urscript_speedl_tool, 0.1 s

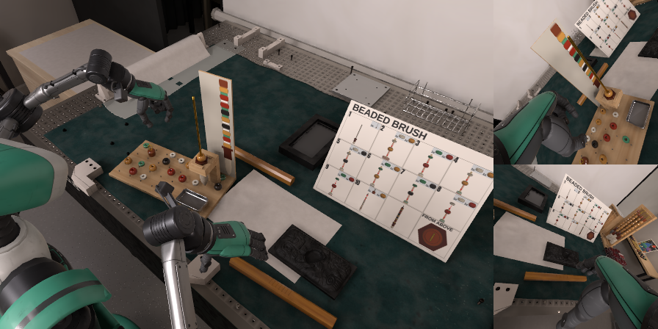R -38 674 389, 0 100 0, 90 0 44, 96, tips 15 -12 123, 21 106 124, 4 106 125, -13 107 122, -28 104 102. L -253 653 804, 0 100 1, -88 0 -47, 20, tips 15 -22 124, 15 -71 125, 7 -44 74, -10 -41 66, -21 -39 59. Base. Camera 1706, 0 72 70, 100 1 0

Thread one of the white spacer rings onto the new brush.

speedl(in_tool([0.000, 0.000, 0.000, 0.00, 0.00, 0.00]), a=5) # right
rq_move(0) # right
set_thumb([0.000, 0.000, 0.000]) # right
set_index([0.000, 0.000, 0.000]) # right
set_middle([0.000, 0.000, 0.000]) # right
set_ring([0.000, 0.000, 0.000]) # right
set_little([0.000, 0.000, 0.000]) # right
speedl(in_tool([-0.051, 0.112, 0.178, -0.01, 0.01, 0.36]), a=5) # left
rq_move(202) # left
set_thumb([0.000, 0.000, 0.000]) # left
set_index([0.000, 0.000, 0.000]) # left
set_middle([0.000, 0.000, 0.000]) # left
set_ring([0.000, 0.000, 0.000]) # left
set_little([0.000, 0.000, 0.000]) # left
set_base([0.000, 0.000, 0.00])
